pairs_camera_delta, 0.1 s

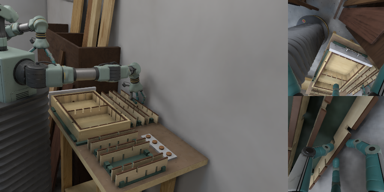R -42 37 1684, 11 86 49, 83 -35 44, 38, tips 0 -14 146, 29 17 146, -29 17 146. L -661 -225 1607, -10 93 36, 0 -37 93, 142, tips 0 109 127, 95 -55 129, -95 -55 129. Base. Camera 715, 11 -92 -37

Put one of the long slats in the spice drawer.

R: position x=-1 y=+4 z=+0 grip=+1 thumb thumb_x=+0 thumb_y=+0 thumb_z=+0 index index_x=+0 index_y=+0 index_z=+0 middle middle_x=+0 middle_y=+0 middle_z=+0 | L: position x=+0 y=+0 z=+0 thumb thumb_x=+0 thumb_y=+0 thumb_z=+0 index index_x=+1 index_y=-1 index_z=-1 middle middle_x=-1 middle_y=-1 middle_z=-1 | base forward=+0 left=+0 turn_left=+0.0
